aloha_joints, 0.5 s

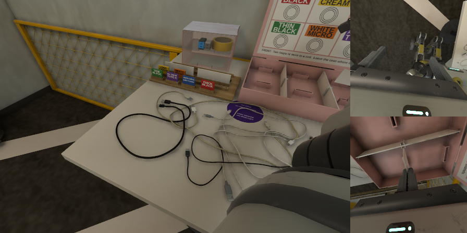R joints 113 90 -66 23 -143 105 -101, 101 -807 115, -14 -7 -99, 42 -91 0, 2. L joints 19 146 14 91 152 -115 14, 233 330 412, 0 0 -100, 0 -100 0, 110. Torso joints 235. Base. Head -40 42. Camera 104 -54 365, 57 -48 -67, -64 -77 0
[0.336, 2.556, 0.249, 1.596, 2.655, -2.011, 0.247, 1.00, 1.965, 1.568, -1.156, 0.400, -2.498, 1.827, -1.757, 0.02, 0.235, 0.000, 0.000, 0.000, -0.696, 0.733]

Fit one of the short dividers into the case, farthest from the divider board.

[0.336, 2.556, 0.249, 1.596, 2.655, -2.011, 0.247, 1.00, 1.904, 1.604, -1.214, 0.439, -2.377, 1.816, -1.726, 0.00, 0.235, 0.000, 0.000, 0.000, -0.695, 0.732]
